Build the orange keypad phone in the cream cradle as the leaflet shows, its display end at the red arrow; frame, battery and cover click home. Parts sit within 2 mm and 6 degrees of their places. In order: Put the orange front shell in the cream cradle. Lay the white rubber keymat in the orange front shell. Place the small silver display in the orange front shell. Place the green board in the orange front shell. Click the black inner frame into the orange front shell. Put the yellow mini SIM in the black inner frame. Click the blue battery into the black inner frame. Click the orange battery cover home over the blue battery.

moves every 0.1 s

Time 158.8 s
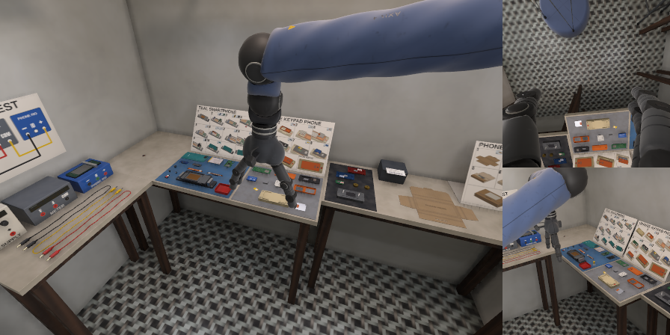C534 R509607381500600500414500551152t500408677i515590678m485590678e598501322 E530533

R499499499
B502500501
B506499504
B511499508
B517498513
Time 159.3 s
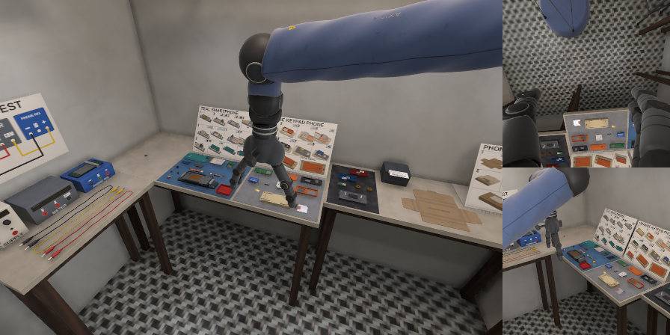C534 R510607381500600500414500551152t500408677i515590678m485590678e598501322 E530533

B523497517
B528497520
B533497524
B538497527
B542496530
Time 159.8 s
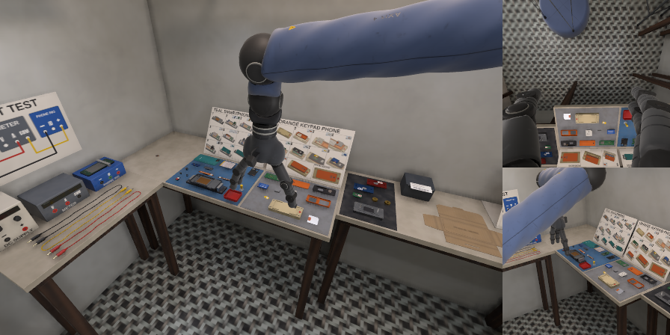C534 R510607381500600500414500551152t500408677i515590678m485590678e598501320 E530533

B546496533
B549495535
B550495536
B551496537
B553496538
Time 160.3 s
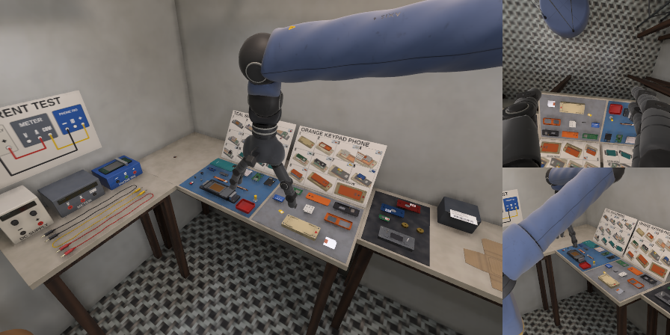C534 R509607381500600500414500551152t500408677i515590678m485590678e598501319 E530533

B553495538
B552495538
B550496536
B549496535
B546496533
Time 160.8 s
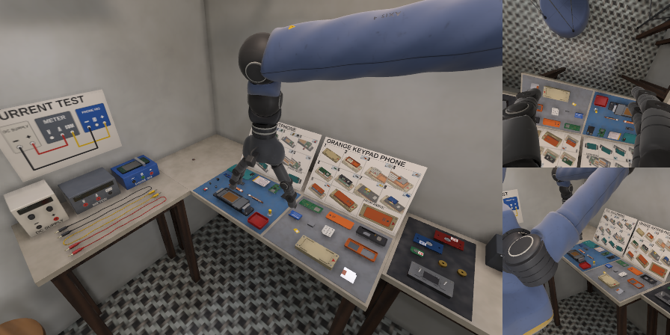C534 R509607380500600500414500551152t500408677i515590678m485590678e598500319 E530533

B543496531
B539496528
B535496525
B529497521
B524498517
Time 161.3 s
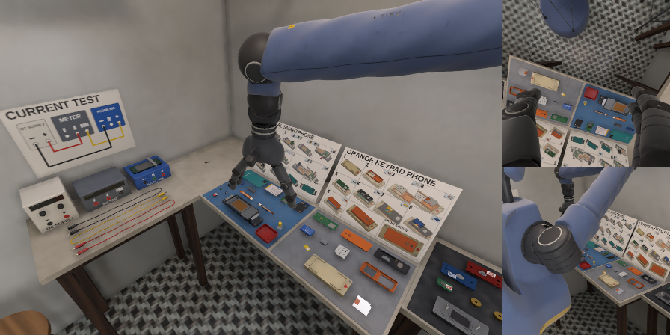C534 R509607380500600500414500551152t500408677i515590678m485590678e597500320 E530533

B519498514
B513498510
B507499505
hold
hold
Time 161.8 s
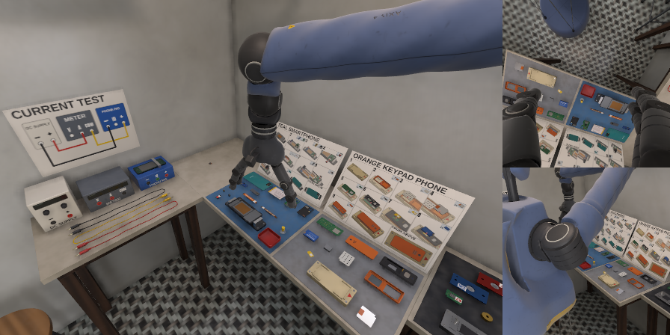C534 R509607380500600500414500551152t500408677i515590678m485590678e598500322 E530533

hold
hold
hold
E491505
E468520
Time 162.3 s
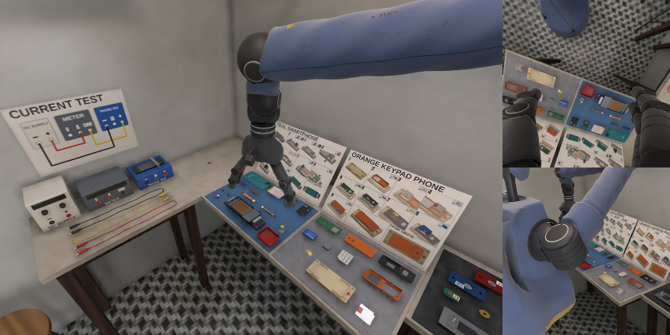C535 R507607381500600500413500550152t500408677i515590678m485590678e597500324 E529534

E435541
E406559
E393567
R499499499 E400562
E427545
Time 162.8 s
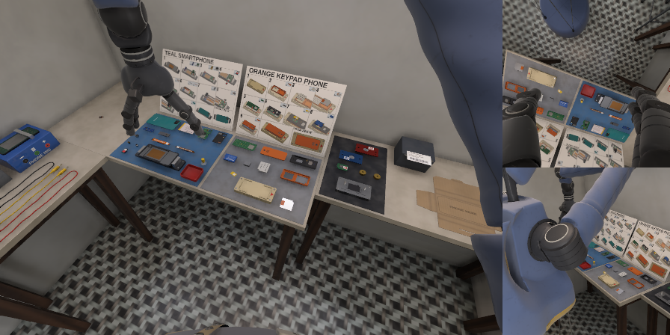C551 R438601370500600500400500505152t500408677i515590678m485590678e543494360 E502551

hold
hold
hold
hold
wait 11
R500500499t500501500i500499500m500499500
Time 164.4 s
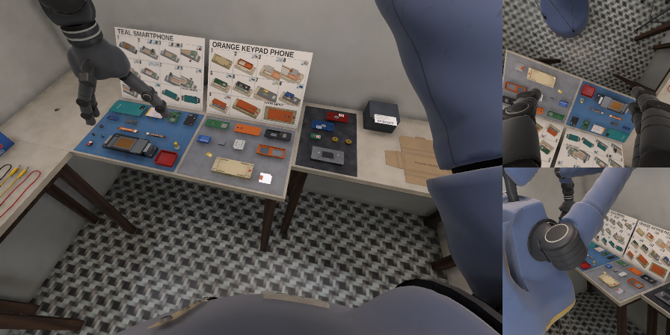C555 R425600364500600500400500495152t500408677i515590678m485590678e531493364 E496554

R505503500500498500500t500509500i500491500m500491500e504494498
R512508502500494500500t500512500i500488500m500488500e510495500
R524518506500488500500t500511499i500489499m500489499e521503506
R537529511500482500500t500508499i500490499m500490499
R544534513500479500500t500506500i500489500m500489500
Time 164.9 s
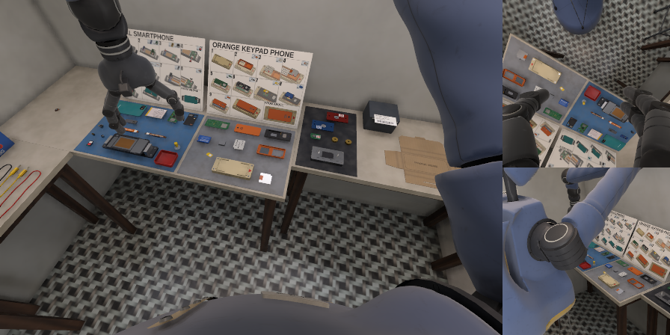C555 R437610368500600500403500475127t500424676i515573678m485573678e539494366 E496554

R546536513500478500500t500506500i500488500m500488500
R546536512500477500500t500506500i500495500m500495500e539514509
R546536512500477500500t500507500i500496500m500496500e539513507
R545535512501478500500t500501500i500499500m500499500e538513506
R545536513501478500500t500503501i500492500m500492500e537515506
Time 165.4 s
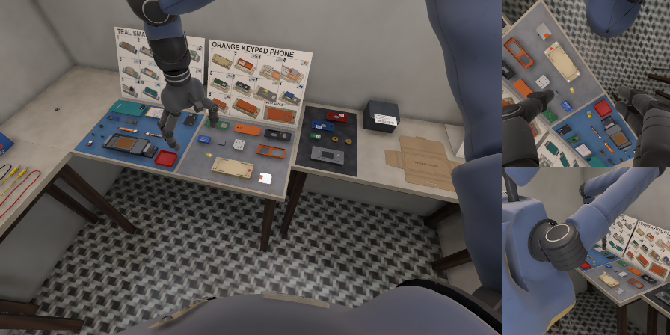C555 R461630375500600500422500438111t500431677i515564678m485564678e559501370 E496554

R546536513500477500500t500501500i500498500m500498500e536516505
R546536513500477500500t500504500i500497500m500497500e536516503
R546536513501478500500t500503499i500502500m500502500e535516502
R545535513501478500500i500502500m500502500e534516501
R545535513500478500500t500501500e533517501
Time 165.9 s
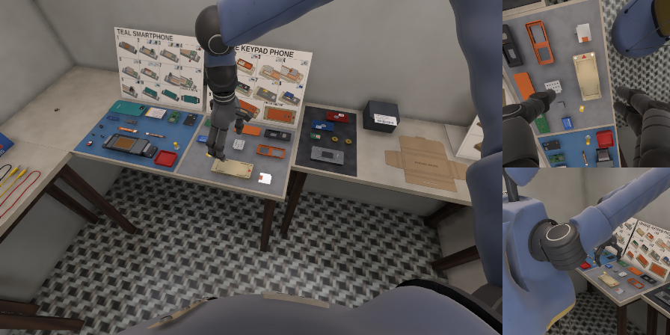C555 R483648381500600500450500413104t500435676i515562678m485562678e577508371 E496554

R543534512500478500500
R535527509501483499500
R523517506501489499500
R509507502501495500500
R502501500
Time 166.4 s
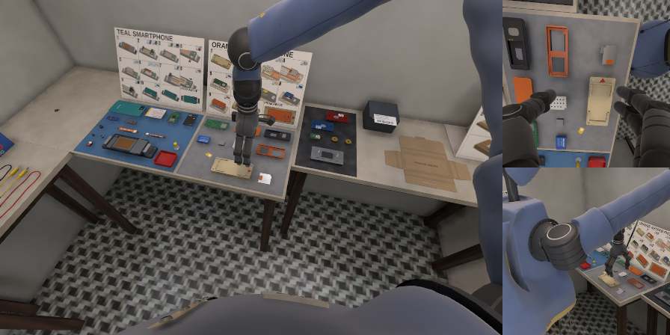C555 R499661386499600500475500403105t500435677i515563678m485563678e588514371 E496554

hold
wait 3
R499498499
R498498498
R498498498
hold
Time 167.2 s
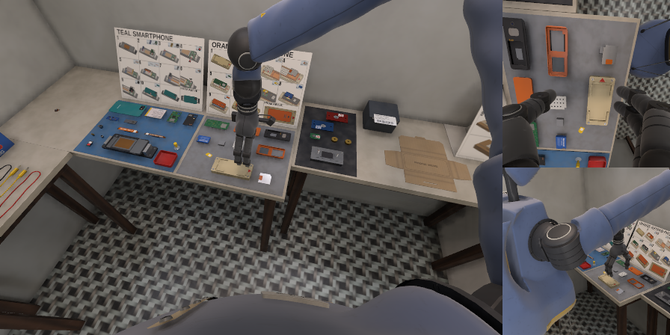C555 R499660385500600500474500403105t500435677i515563678m485563678e588514371 E496554

hold
R504502502t500509500i500492500m500492500
R510506506t500513500i500488500m500488500
R521513512i500488500m500488500e513510499
R531519517t500506500i500488496m500488496e519513498
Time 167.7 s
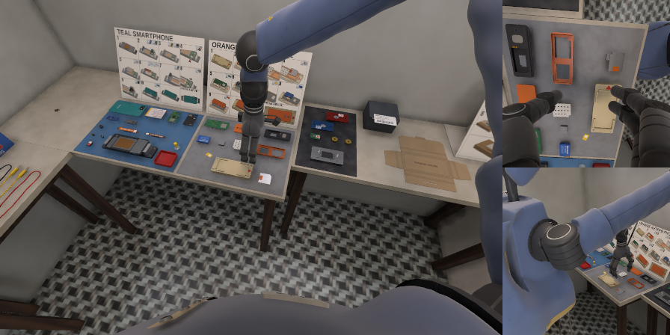C555 R505664389500600500474500403081t500447677i515551678m485551678e591516370 E496554

R537523521t500503500i500488491m500488491e532525497
R538523522t500504500i500487485m500487485e538533496
R531518517t500510491i500494492m500494492e527528497
R520511511t500512486i500496493m500496493
R507504504t500511484i500498495m500498495
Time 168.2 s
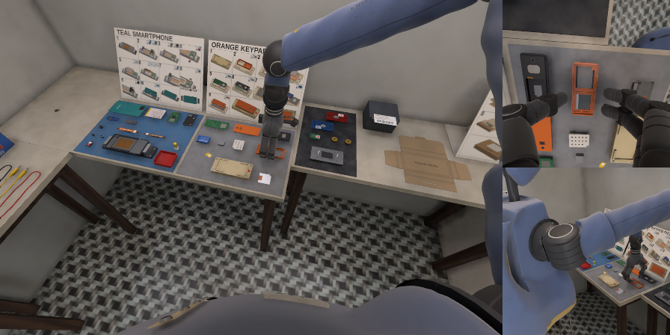C555 R521675398499600500474500403052t500461666i515535663m485535663e605527368 E496554

R501500501t500508497i500496497m500496497
Rt500497503i500499498m500499498
Rt500499499
Rt500502496i500499499m500499499
R500499499t500507496i500495498m500495498
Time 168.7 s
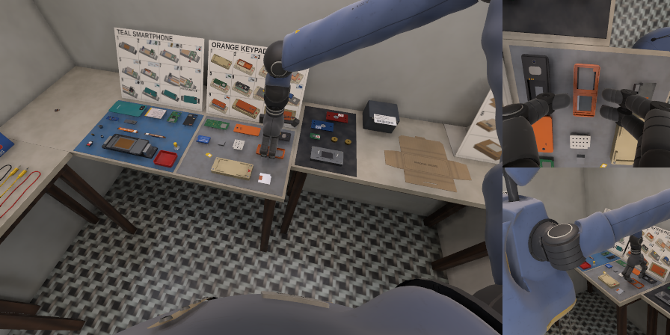C555 R521674398500600500474500403047t500464662i515533660m485533660e606527368 E496554

R500503499t500501498i500501500m500501500
R500507499500501499500t500498498
R500510500t500497498
R499510500t500499499
R499509499
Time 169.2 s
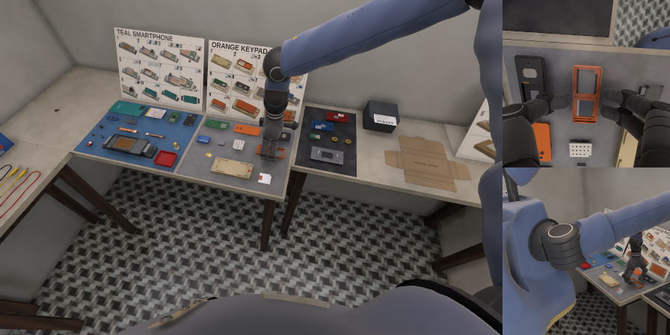C555 R521679398500600500474500404047t500464659i515534660m485534660e605530369 E496554

R499507499
R499504499
hold
hold
Rt500504500i500495500m500495500
hold
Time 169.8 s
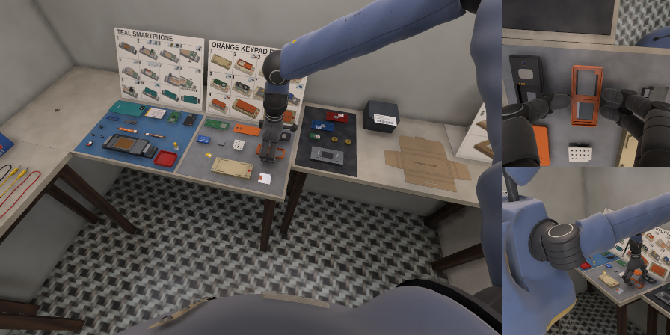C555 R521681398500600500474500404045t500465659i515533660m485533660e604532370 E496554

Ri500495500m500495500
Rt500505500i500495500m500495500
Rt500502499i500499499m500499499
Rt500504499i500498499m500498499
Rt500506497i500497498m500497498
Rt500505498
Rt500506498i500495499m500495499
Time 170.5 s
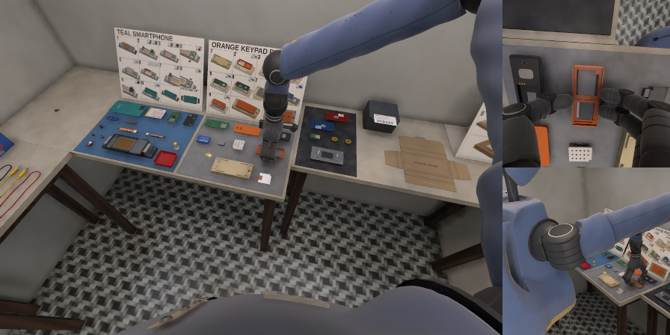C555 R521681398500600500474500404040t500468659i515530660m485530660e604532370 E496554

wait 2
R500495499
R499491499500499500500
R497484498500495500500
R495478496500489500500e496483498
R489478494500476500500e491479499
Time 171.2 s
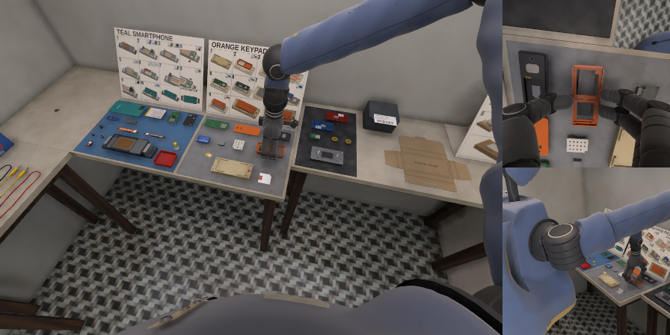C555 R520675398500600500481500402039t500468659i515530661m485530661e604527369 E496554

R484483491500464500500e491491501
R481490490500458500500e492502503
R481496489500456499500
R481498489500456499500
R480498488500456500500
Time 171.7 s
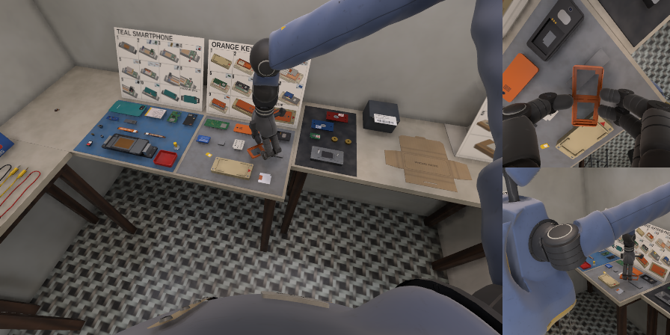C555 R511671393500600500552500415039t500468659i515530661m485530661e597522370 E496554

R481498488500456500500
R481498489500456500500e489504504
R481499490500456500500e489504504
R481500489500455500500
R480498489500455500500
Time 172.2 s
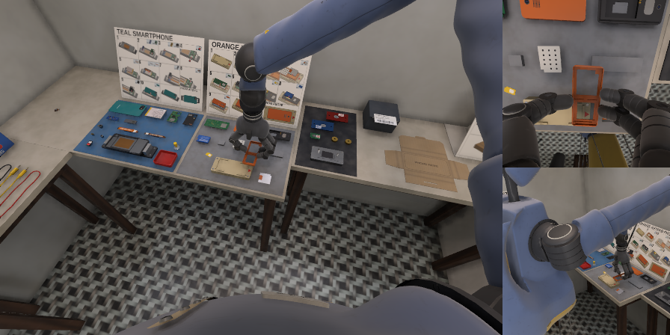C555 R502671388500600500598500480040t500468659i515530661m485530661e587520372 E496554

R480498488500456500500
R481499488500456500500e485501503
R481499489500455500500e487507504
R482500490500456500500e483501503
R481501490500456500500e476492501
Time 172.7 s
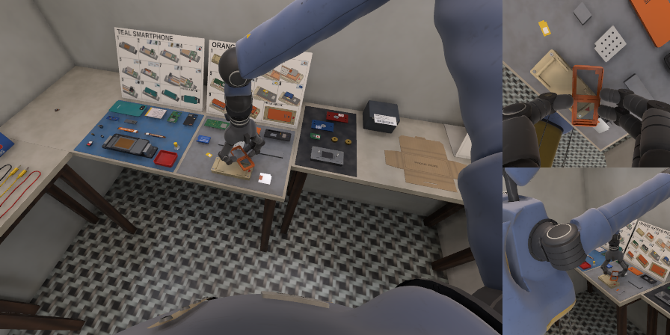C555 R492671383500600500582500557040t500468659i515530661m485530661e577518374 E496554

R480503488500455500500
R481506489500457500500
R485508492500467500500
R491510494500478500500
R496506497500489501500
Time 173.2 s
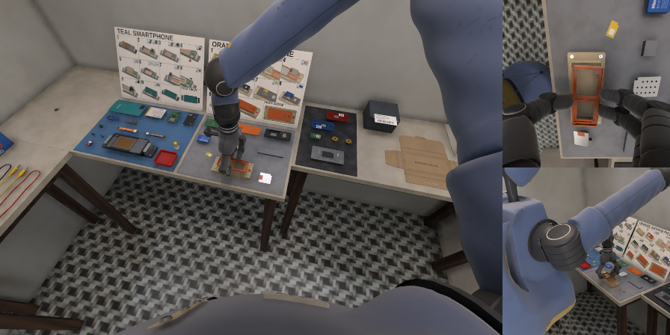C555 R485675379500600500529500596040t500468659i515530661m485530661e565515374 E496554

hold
hold
hold
R498500499
R499503500500500499500
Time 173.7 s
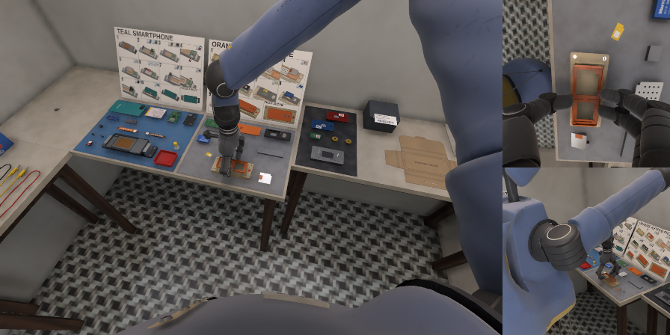C555 R484675379499600500526500596040t500468659i515530661m485530661e565516375 E496554

R500504501
R500504500
R500503499
R499502499
R499501499
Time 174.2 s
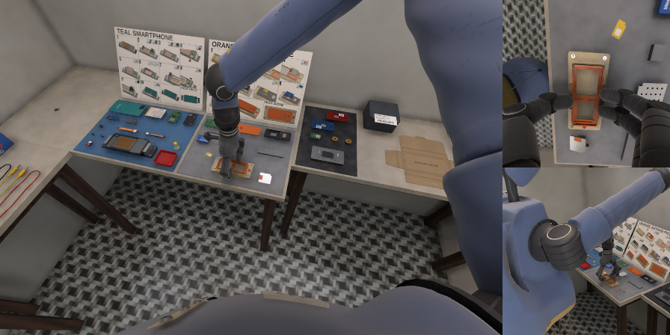C555 R484677379500600500526500596040t500468659i515530661m485530661e564517375 E496554

R499501499
R499502499
R499502499
R500501499
R499499499
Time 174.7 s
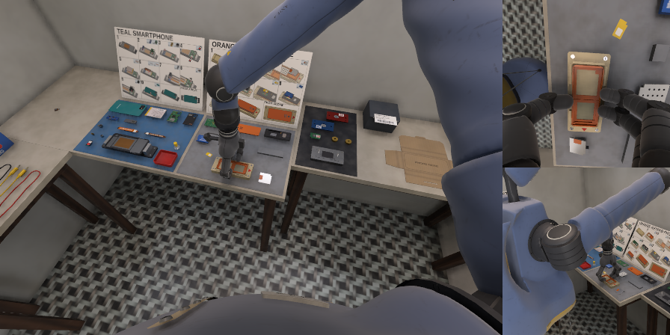C555 R484678379500600500526500596039t500468659i515530661m485530661e564518375 E496554

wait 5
Rt500503499i500497499m500497499
R500498500t500501500i500499500m500499500
Rt500499500i500501500m500501500
Rt500497500i500503500m500503500
R499499499t500496500i500504500m500504500
Rt500498500
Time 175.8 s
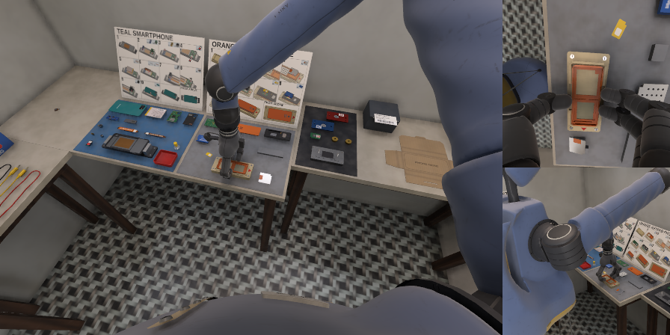C555 R484678379500600500526500596043t500466659i515532661m485532661e564518375 E496554

hold
Ri500500499m500500499
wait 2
R499495499
R499491499t500502499i500498500m500498500
R500486502500505500500t500501500
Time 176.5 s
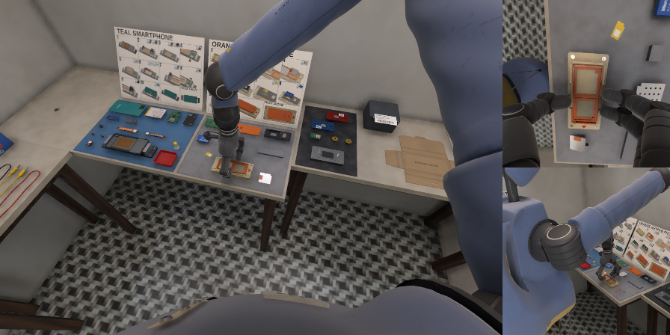C555 R484676379500600500527500596044t500466659i515532660m485532660e564517375 E496554

R501483507500512500500t500502500i500499500m500499500
R502485516500524500500t500501500
R504489523500536500500
R505493528500543500500
R505496529500545499500e512516503
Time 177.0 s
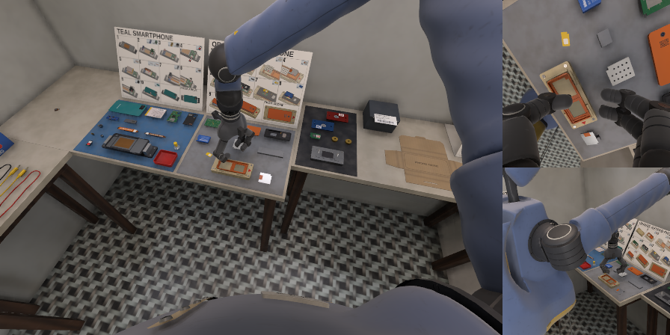C555 R486671390500600499575501566043t500467659i515532660m485532660e572518375 E496554

R505499529500545499500e509517503
R504500529501546500500
R505503529501546500500
R505506528501543500500
R504509522500534500500
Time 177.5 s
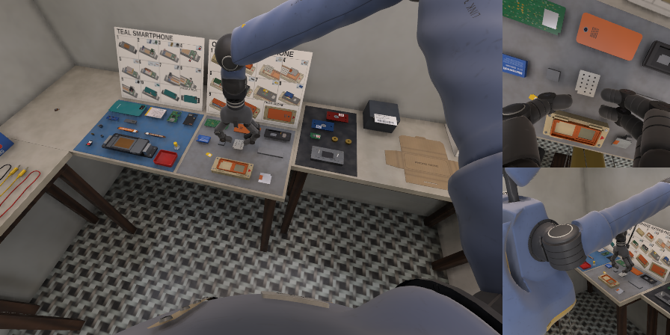C555 R489673406500600500600500491043t500467659i515532660m485532660e577529376 E496554

R502509514500523499500
R500505506501511499500
R499501501
R499499498501500500500
hold
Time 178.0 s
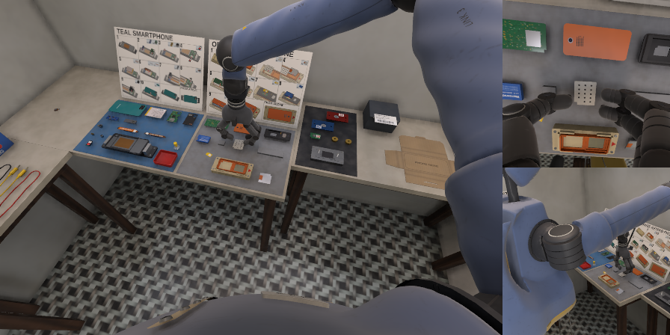C555 R490675408500600500597500476043t500467659i515532660m485532660e578533377 E496554

hold
R499503500
R498507499500499500500
R498510499
R498509499
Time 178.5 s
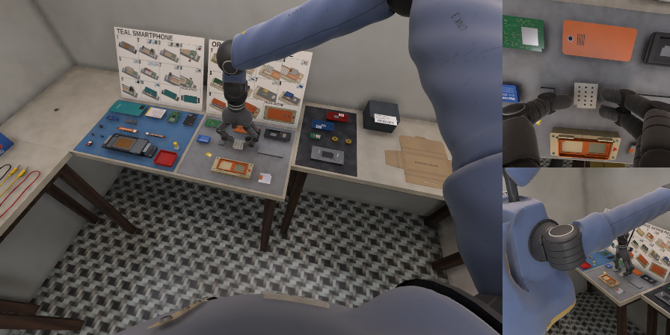C555 R490679408500600500597500477043t500467659i515532660m485532660e577535377 E496554

R499508499
R499506499e496505501
hold
R499500499
hold
Rt500506500i500495500m500495500
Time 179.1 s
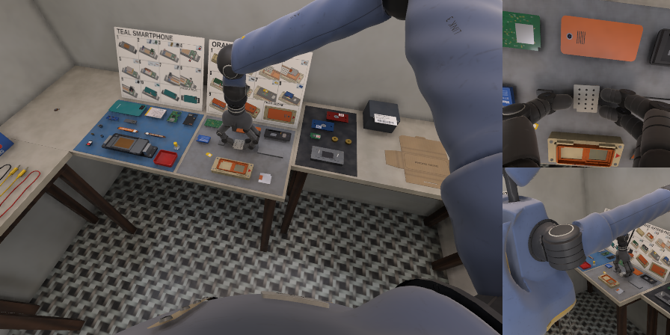C555 R490681408500600500597500477043t500467659i515532660m485532660e576537377 E496554

hold
Ri500495500m500495500
Rt500503500i500495500m500495500
hold
Rt500502500
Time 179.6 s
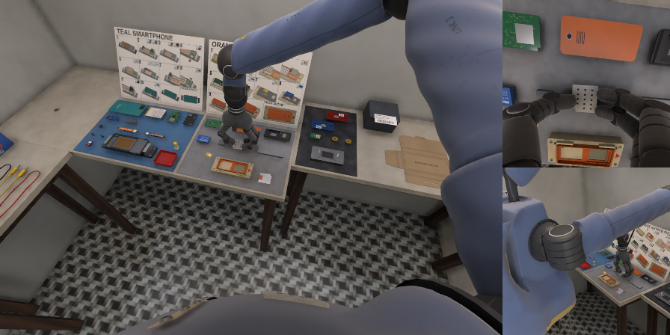C555 R490681408500600500597500477029t500473659i515524660m485524660e576537377 E496554

Rt500500499
Rt500501499
Ri500499500m500499500
Rt500499500i500500501m500500501
Rt500501500
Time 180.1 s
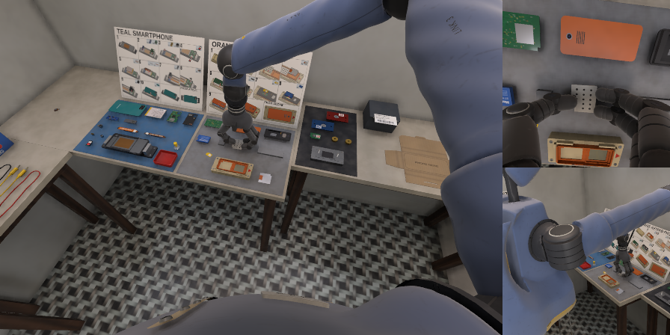C555 R490681408500600500597500477026t500474658i515523660m485523660e576537377 E496554

hold
Rt500493501i500508500m500508500
hold
hold
hold
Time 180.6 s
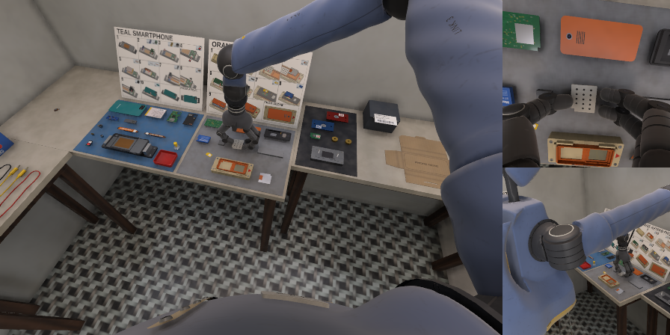C555 R490681408500600500597500477040t500468659i515531661m485531661e576537377 E496554

hold
hold
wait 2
R499497499
R499493499
R499490499
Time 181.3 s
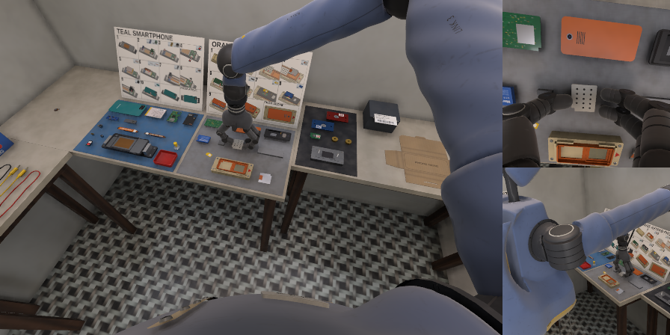C555 R490680408500600500597500477042t500467659i515531661m485531661e576536377 E496554

R499488499
R499488499
R499489499
R499492499
hold
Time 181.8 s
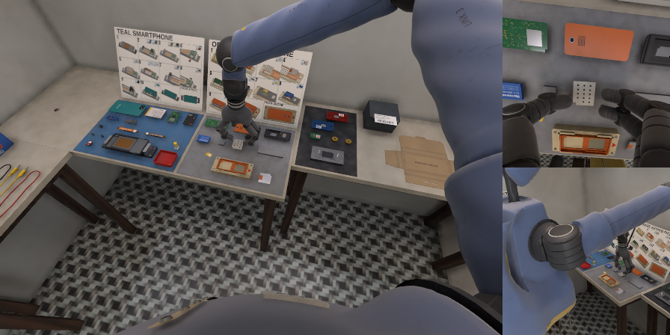C555 R490675408500600500597500477042t500467659i515531661m485531661e577533377 E496554

hold
hold
R498503499
R497507499
R497510499
R497509499
